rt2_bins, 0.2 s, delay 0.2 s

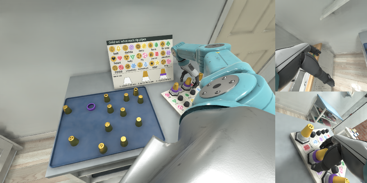R 213 -719 879, 0 0 -100, -100 2 0, 65, tips 15 7 124, 21 86 125, 4 86 126. L 520 226 1426, 0 0 -100, -100 0 0, 96, tips 15 12 123, 21 -106 124, 4 -106 125. Base. Head -52 46. Camera 104 -63 1405, 43 -55 -72, -79 -62 0

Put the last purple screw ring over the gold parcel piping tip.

0 128 128 139 128 128 128 84 128 128 128 128 128 128 128 128 128 128 128 128 128 128 128 0 128 128 128 128 128 128 128 128 128 128 128 128 128 128
